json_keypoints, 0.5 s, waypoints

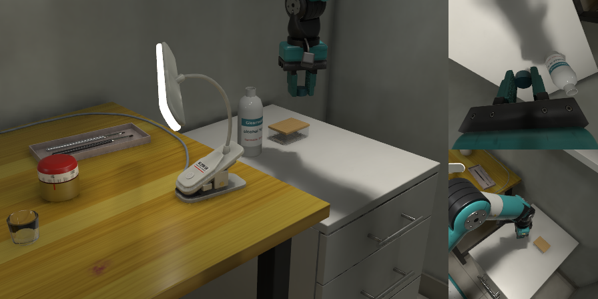R 735 -116 183, 0 0 -100, 54 84 0, 28. Camera -65 829 588, 68 -61 -41, -67 -75 0
{"arm": {"points": [735.6, -115.6, 302.8, 722.3, -136.2, 182.9, 748.2, -95.9, 182.7]}}

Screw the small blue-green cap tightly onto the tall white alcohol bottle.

{"arm": {"points": [828.3, -77.8, 327.9, 823.8, -96.7, 208.0, 833.2, -59.7, 207.9]}}
